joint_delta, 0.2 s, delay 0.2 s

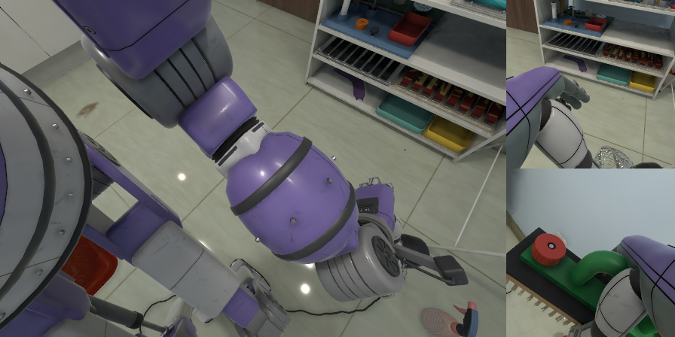R joints 51 102 -108 127 -17 -59 160, 140 -489 727, 1 0 -100, 47 -88 0, 46, tips 16 10 124, 21 71 125, 4 71 124, -13 70 121. L joints -5 9 2 98 137 72 -20, 217 407 592, 50 34 -80, 61 -79 4, 96, tips 15 12 123, 21 -106 124, 4 -106 125, -13 -107 122. Torso joints 400. Base. Camera 106 176 1013, -34 28 -90, 72 69 -6

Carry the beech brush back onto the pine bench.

R500502502502503501496485t501545488i499475491m501488495r501494498 L501500500499501501499500t500500500m500500500r500500500 B398488507
